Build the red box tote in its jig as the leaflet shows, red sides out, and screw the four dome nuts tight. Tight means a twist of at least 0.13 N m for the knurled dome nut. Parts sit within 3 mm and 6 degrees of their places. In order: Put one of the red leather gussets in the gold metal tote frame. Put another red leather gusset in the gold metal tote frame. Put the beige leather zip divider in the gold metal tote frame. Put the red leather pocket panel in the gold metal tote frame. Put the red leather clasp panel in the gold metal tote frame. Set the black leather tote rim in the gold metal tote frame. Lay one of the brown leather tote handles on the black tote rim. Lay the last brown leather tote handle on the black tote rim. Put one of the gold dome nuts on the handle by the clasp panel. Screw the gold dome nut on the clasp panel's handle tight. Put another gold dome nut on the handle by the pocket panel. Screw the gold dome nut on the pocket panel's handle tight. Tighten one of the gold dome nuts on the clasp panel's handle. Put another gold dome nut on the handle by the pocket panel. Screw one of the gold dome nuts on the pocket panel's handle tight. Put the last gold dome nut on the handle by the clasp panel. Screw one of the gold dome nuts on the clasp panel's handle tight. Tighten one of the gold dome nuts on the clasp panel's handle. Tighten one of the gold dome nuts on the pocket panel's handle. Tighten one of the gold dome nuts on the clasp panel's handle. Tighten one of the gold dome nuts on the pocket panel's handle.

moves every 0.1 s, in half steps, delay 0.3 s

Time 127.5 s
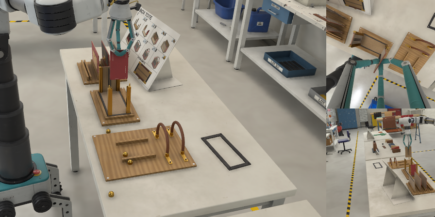C531 R471658599497600507523507403000t500491698i504503697m497503697e430592516

hold
hold
hold
hold
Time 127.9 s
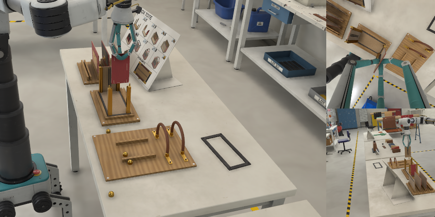C531 R473659595497600507529508405000t500491698i504503697m497503697e428593514

R496500502
R496502502
R496506502502500500500
R496510500
R494512500504502500500
R494512500
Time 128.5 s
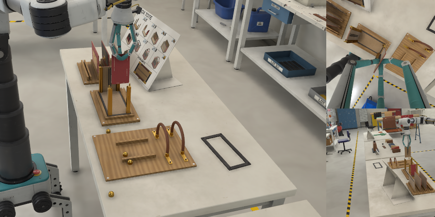C531 R473660595497600507529507405000t500491698i504503697m497503697e428593513

R494512502504502500500
R496510502
R496508502
R496506502502500500500
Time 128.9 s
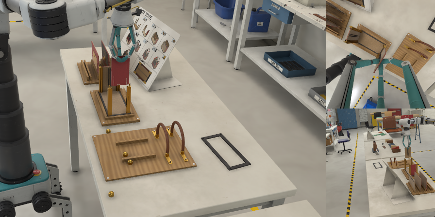C531 R473662595497600508529509405000t500491698i504503697m497503697e427594513

hold
hold
hold
hold
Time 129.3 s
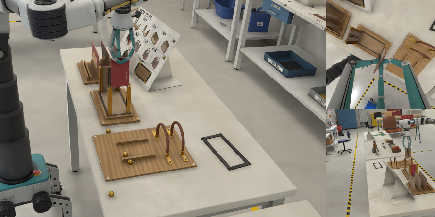C531 R472663596497599510528510405000t500491698i504503697m497503697e426594512

R498502500
R496506500
R496508500
R496510500
R496510500
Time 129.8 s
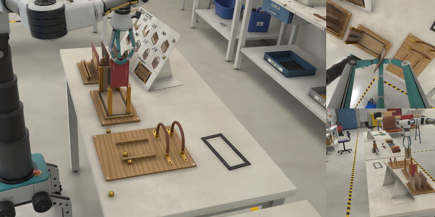C531 R472664596497599510528511405000t500491698i504503697m497503697e426594512

R496510500
R496508502500502500500
R496506502
R496508502
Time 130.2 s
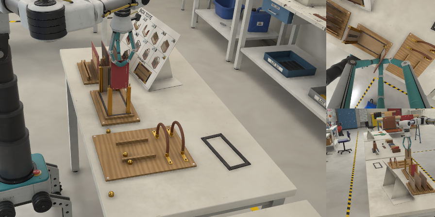C531 R472666595497599510528511405000t500491698i504503697m497503697e426595512

R496510502
R496514502
R496518502
R496524502
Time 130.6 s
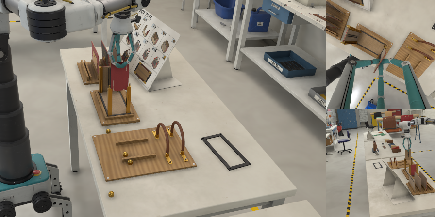C531 R472668595497599510528511404000t500491698i504502697m497503697e426595512

R496526500
R498528500
R498530500
R498530500
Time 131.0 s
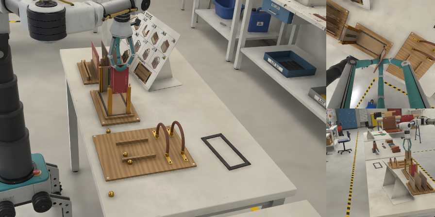C531 R472672596497599510527511404000t500491698i504502697m497503697e426596512

R498530500
R498528502
R496530500
R496530502
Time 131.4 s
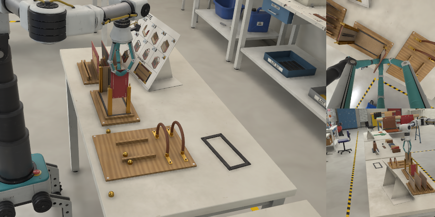C531 R472677595496599510527511404000t500491698i504503697m497503697e426597512

R496530502
R496528502
R496528502
R498528502
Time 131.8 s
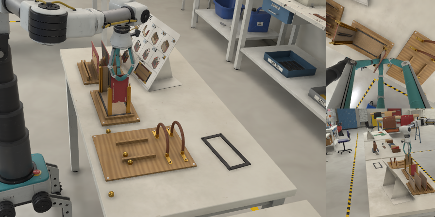C531 R472682595497599510528511404000t500491698i504503697m497503697e426597512

R496530502
R496530502
R496528502
R496526502
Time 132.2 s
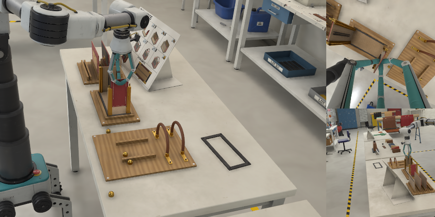C531 R472687595497599510527511404000t500491698i504503697m497503697e427598512

R496524502
R496520502
R498516502
R498512502
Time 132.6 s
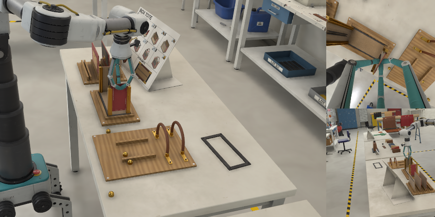C531 R472692595496599510527511404000t500492698i504503697m497503697e428599513

R496508500
R496504500
hold
hold
